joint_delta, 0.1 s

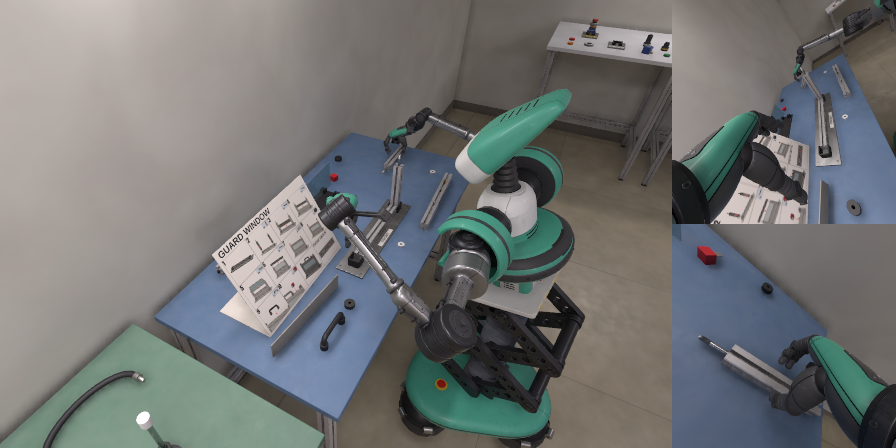R joints 77 53 -48 65 70 -62 -6, 695 -414 807, 0 0 -100, 99 16 0, 44, tips 15 18 124, 23 76 125, 7 77 125, -10 40 66, -21 39 59. L joints 94 110 -47 112 145 -80 -42, 370 353 1072, 13 -22 -97, -52 81 -26, 96, tips 15 12 123, 21 -106 124, 4 -106 125, -13 -107 122, -28 -104 102. Torso joints 134. Base. Camera -130 1019 1791, 48 -59 -65, -78 -63 -1

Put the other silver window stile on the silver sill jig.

R484496500494499518496501t500500500i500500500m500500500r500500500l500500500
